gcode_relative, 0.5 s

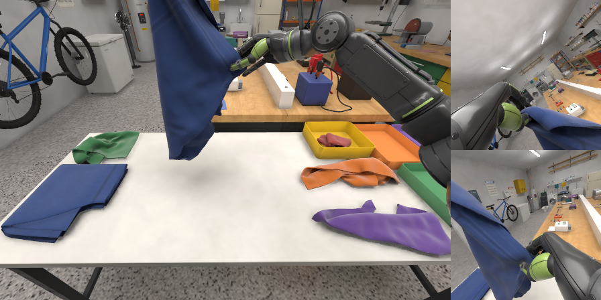R 629 -23 429, 0 82 -58, 98 13 17, 0, tips 16 43 122, 21 58 125, 4 57 124, -13 54 122, -27 56 109. L 628 144 654, 71 -5 -71, -70 5 -71, 0, tips 16 -41 123, 21 -58 125, 4 -56 124, -13 -52 122, -28 -55 109. Base. Head 0 38. Camera 111 0 563, 79 0 -62, 0 -100 0

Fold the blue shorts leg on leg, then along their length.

T1 G91 G1 X-3.1 Y-21.6 Z20.2 A-12.9 B-5.9 C-1.7 S0.0
T1 M100 (index) -0.6 -1.1 0.1
T1 M100 (little) 0.0 -0.9 0.0
T2 G91 G1 X-2.2 Y25.9 Z-26.1 A0.4 B2.7 C-1.3 S0.0
